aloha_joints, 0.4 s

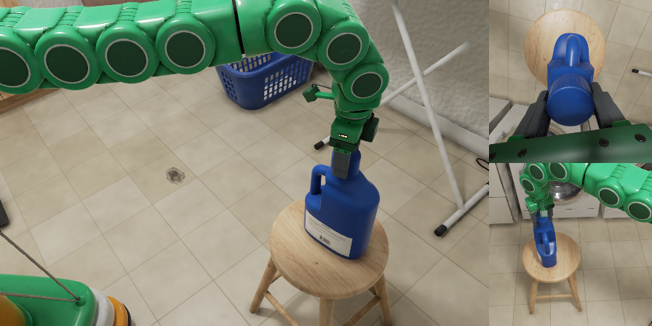R joints -41 33 15 -3 4 32 33, 855 282 718, 0 1 -100, 36 93 0, 57. Camera 770 -301 1309, -15 68 -71, 99 12 -8
[-0.711, 0.571, 0.260, -0.050, 0.076, 0.550, 0.569, 0.61]

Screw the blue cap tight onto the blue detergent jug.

[-0.706, 0.584, 0.257, -0.063, 0.086, 0.557, 1.160, 0.50]
